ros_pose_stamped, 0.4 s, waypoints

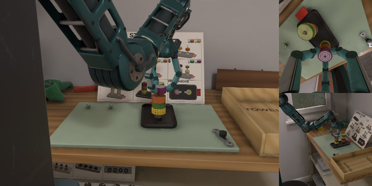R 529 -207 125, 0 0 -100, -92 -39 0, 35, tips 0 -27 152, 21 12 152, -23 13 152. Camera -232 -166 331, 96 3 -28, 3 -100 0
pose: {position: {x: 0.5294, y: -0.2069, z: 0.1253}, orientation: {x: -0.834, y: 0.552, z: -0.001, w: 0.000}}
gripper: {position: 0.0349}
thumb: {thumb_x: 0.0000, thumb_y: -0.0265, thumb_z: 0.1520}
index: {index_x: 0.0208, index_y: 0.0120, index_z: 0.1520}
middle: {middle_x: -0.0231, middle_y: 0.0133, middle_z: 0.1521}

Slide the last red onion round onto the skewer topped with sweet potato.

pose: {position: {x: 0.5294, y: -0.2072, z: 0.1162}, orientation: {x: -0.834, y: 0.552, z: -0.001, w: 0.000}}
gripper: {position: 0.0202}
thumb: {thumb_x: 0.0000, thumb_y: -0.0135, thumb_z: 0.1466}
index: {index_x: 0.0068, index_y: 0.0030, index_z: 0.1450}
middle: {middle_x: -0.0081, middle_y: 0.0013, middle_z: 0.1446}
